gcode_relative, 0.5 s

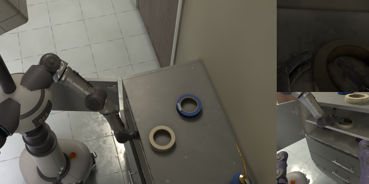R 304 -119 850, 16 93 -32, 99 -17 2, 83, tips 0 -50 96, 8 49 97, -8 49 97. L 488 270 679, 75 57 -33, 60 -80 0, 30, tips 0 21 95, 8 -20 97, -8 -20 97. Camera 775 -437 2358, -24 45 -86, 88 48 0

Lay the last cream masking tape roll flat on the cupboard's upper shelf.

T2 G91 G1 X-36.7 Y-27.3 Z12.6 A1.7 B-2.3 C-0.4 S52.5
T2 M100 (thumb) 0.0 5.3 0.4
T2 M100 (index) 0.0 -5.2 -0.1
T2 M100 (middle) 0.0 -4.5 -0.1
